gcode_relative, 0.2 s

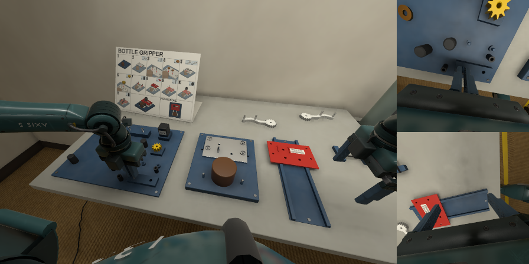R 400 -309 937, 0 0 -100, -100 0 0, 110. L 335 273 866, 0 0 -100, 1 -100 0, 6. Base. Head 12 42. Camera 111 17 1280, 73 15 -67, 21 -98 0

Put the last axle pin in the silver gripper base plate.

T2 G91 G1 X-0.9 Y-0.2 Z17.2 A0.0 B0.0 C0.0 S0.4
